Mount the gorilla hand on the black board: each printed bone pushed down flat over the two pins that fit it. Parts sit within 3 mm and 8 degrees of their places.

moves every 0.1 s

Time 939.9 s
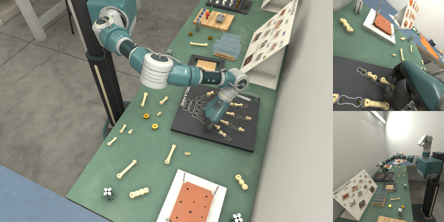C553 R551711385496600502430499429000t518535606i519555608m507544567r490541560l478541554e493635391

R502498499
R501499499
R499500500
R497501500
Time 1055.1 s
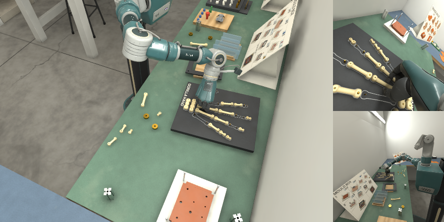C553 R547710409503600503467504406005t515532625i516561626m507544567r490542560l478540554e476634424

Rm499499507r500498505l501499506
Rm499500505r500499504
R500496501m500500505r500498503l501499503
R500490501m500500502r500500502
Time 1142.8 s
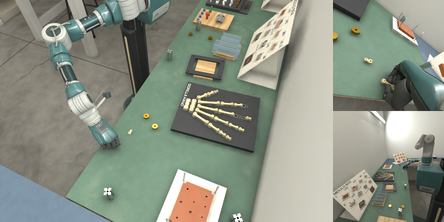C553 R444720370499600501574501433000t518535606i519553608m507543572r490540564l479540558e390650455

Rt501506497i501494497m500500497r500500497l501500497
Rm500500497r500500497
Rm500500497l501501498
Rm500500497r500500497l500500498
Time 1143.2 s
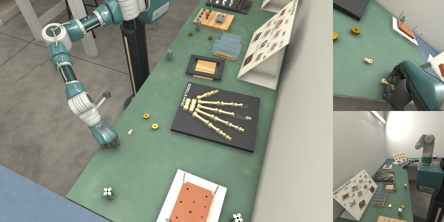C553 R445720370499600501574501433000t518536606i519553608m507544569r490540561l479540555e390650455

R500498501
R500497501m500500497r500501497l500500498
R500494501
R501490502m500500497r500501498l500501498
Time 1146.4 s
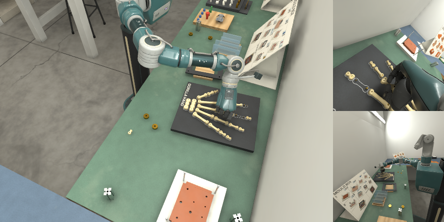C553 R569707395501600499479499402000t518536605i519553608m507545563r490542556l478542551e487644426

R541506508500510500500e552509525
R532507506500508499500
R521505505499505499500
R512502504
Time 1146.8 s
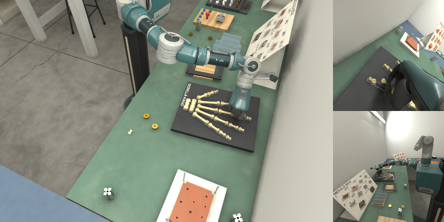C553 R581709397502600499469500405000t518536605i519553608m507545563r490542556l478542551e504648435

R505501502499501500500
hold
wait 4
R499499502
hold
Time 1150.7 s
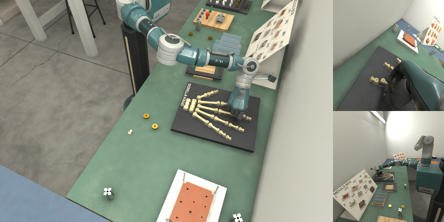C553 R581712398508599493462497408000t519536606i519552608m507545563r490543556l478542551e505650436

R500502501
hold
hold
R500500501500497498500
R500498501499493497500
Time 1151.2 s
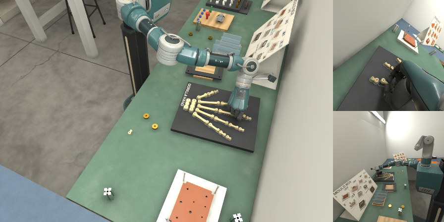C553 R581712398509599493463497407000t519536606i519553608m507545563r490543556l478542551e504650435

R500498501499490497500
R500499501499489499500
R500499501500491500500
R500500501500494500500
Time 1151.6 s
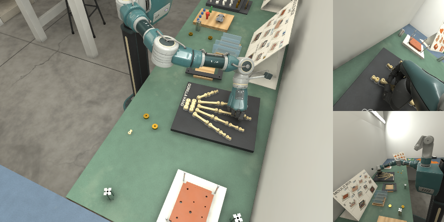C553 R582712398512599494476497403000t519536606i519553608m507545563r490543556l478542551e500649432

R500500501
R500501501500499500500
R499502501
R499502501
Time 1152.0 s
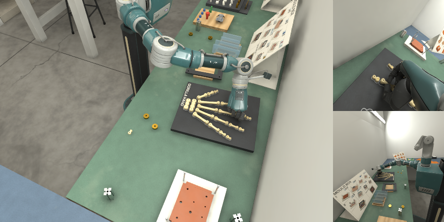C553 R582712398512599494478497402000t519536606i519553608m507545563r490543556l478542551e499650432

Rt499506497
hold
hold
R500501501500500499500
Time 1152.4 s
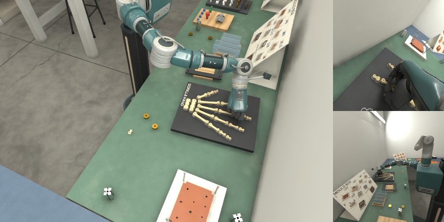C553 R582713398512599494478497402000t519536606i519553608m507545563r490543556l478542551e499650432

R500503500499500498500
R499504501
R499504501499500498500
Re501499500
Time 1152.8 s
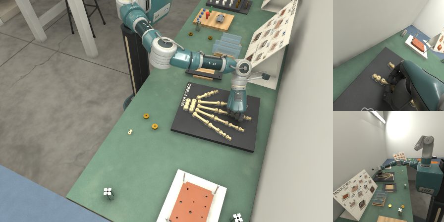C553 R582714398515599493478497402000t518536606i519553608m507545563r490543556l478542551e498651431

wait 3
Rt500503499i501497498
Rt499500500i500499500
Rt500499500i500501500
Rt500498500i500502500
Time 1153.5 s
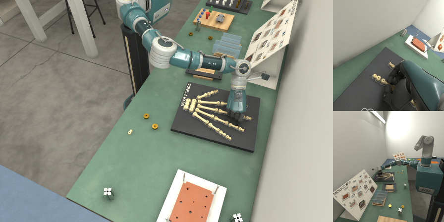C553 R582714398515599493478497403000t518534606i519553608m507545563r490543556l478542551e498650431

Rt500497501i500503500
Rt500497501i499503500
Rt500498500
hold
Rt500499499
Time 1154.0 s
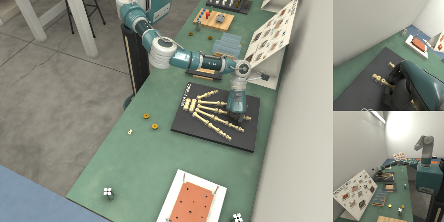C553 R581715397515599493478497403005t518531606i519557608m507545563r490543556l478542551e498650431

Rt500501500i500503500m500499504r500498502l500499501
R500496502500500501500t499503500m500499506r500499504l501498505
R499491502m500500506l500499504
R491484501501497502500m500500506r500499506l500499502
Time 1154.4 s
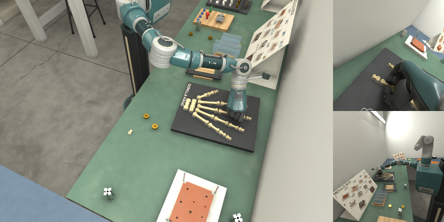C553 R581713398514599494478497402003t518533606i518559608m507544569r490541560l478540555e498649431

R475479500501493502500t500501500m499500505l500500502
R457481497501488502500r500499504
R442491493501483502500m500500502
R435499491501481502500r500500502l501500502
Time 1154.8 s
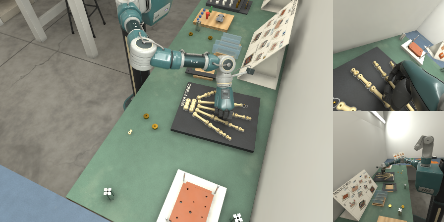C553 R563707396512599497497498400002t518534606i519560608m506543574r490540565l478540557e479645424

R433501491501480502500e421495489
R434499492501480502500l500500502e422496496
R434499492500481502500e422499504
R434499492500481502500
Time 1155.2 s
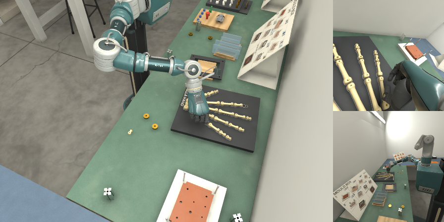C553 R536708392510600500524498403002t518534606i519560608m507543574r490540566l478540559e447644422

R435502494500481502500l501499501
R435500493500480502500
R435500492500480502500
R435500491500481502500
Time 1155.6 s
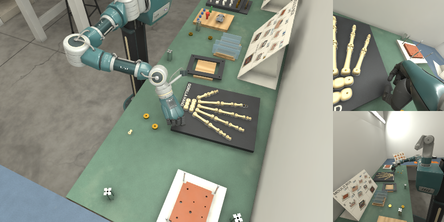C553 R513708389507600502547499412002t518534606i519560608m507543574r490540566l479539560e418646431

R436502490500481502500
R436504491499480502500e455508535
R435505491499480502500e460510535
R436505493499481502500e466510533
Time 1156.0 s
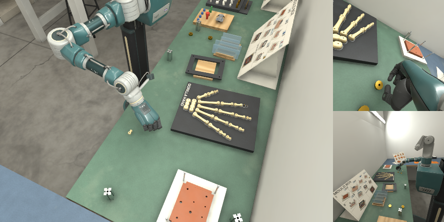C553 R483710385503600503571500429002t518534606i519560608m507543574r490540566l479539560e399649445

R440505495499482502500
R448506498498483502500
R457505499498486502500
R469503499498490502500
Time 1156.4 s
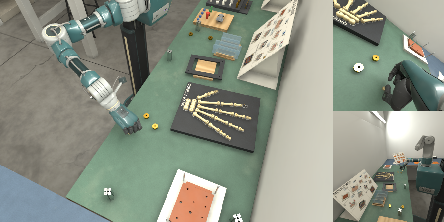C553 R463712383501600501584500446002t518534606i519560608m507543574r490540566l479539560e389651455

R481502499499493502500
R491502500499496502500
hold
hold
hold
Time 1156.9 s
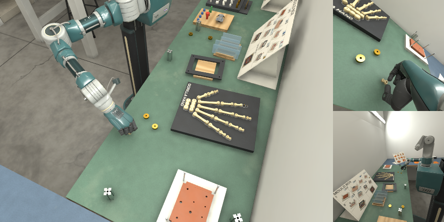C553 R459713383499600500586501450002t518534606i519560608m507543574r490540566l479539560e388651457

hold
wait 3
R507504499500497500500t500494502i499506500
R511508497500495500500t500494500
R510511497500495500500i499505500
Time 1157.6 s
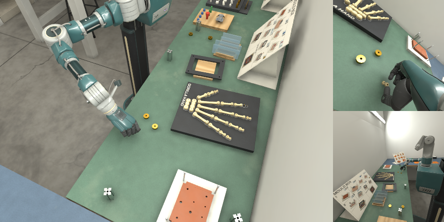C553 R462715382499600500589501454010t518529607i518565608m507543574r490540566l479539560e390651454

R503512498
R500511500
R500509501
R501506501
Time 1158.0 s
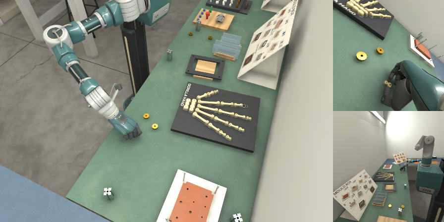C553 R462719381499600500589501455011t518528606i517566608m507543574r490540566l479539560e391651453

R501503501
hold
R500500502
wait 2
R500500502t500505500i501495500
R499501503
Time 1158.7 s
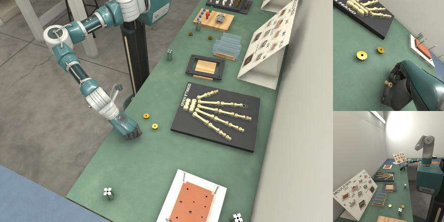C553 R463720381499600500589501455010t518529606i518565608m507543574r490540566l479539560e392651452

Ri501495500
Ri500496500
Rt500501500i500496501
Rt500502500i500496501
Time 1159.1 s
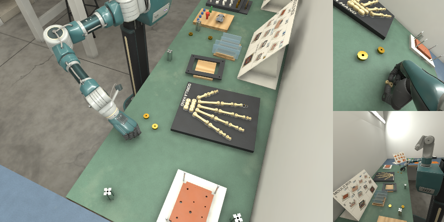C553 R462720381499600500589501455003t518533606i518559607m507543574r490540566l479539560e391651453

Rt500503500i501496500
Rt500503500i501495500
Rt500499499i500499499
Rt500501498i500498498m500500498r500501498l500500498
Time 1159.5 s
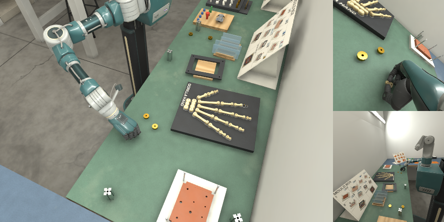C553 R462720381499600500589501455000t518535607i519556608m507543574r490540566l479539560e391651453

R499499501t500502498m500500497r500500497
R499496501i500498500m500500497r500500497l501500497
R499491501m500500497r500500497
R501487501t500501500m500500497r500500497l500501498
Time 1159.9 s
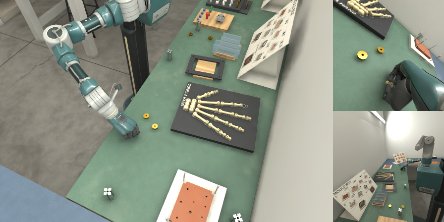C553 R462719381499600500589501455000t518535605i519556608m507544570r490540563l479539556e391651453

R501483501m500500497r500501498e499505502
R501482502l500501499e498504503
R500487502t500502499r500501499
R500495502
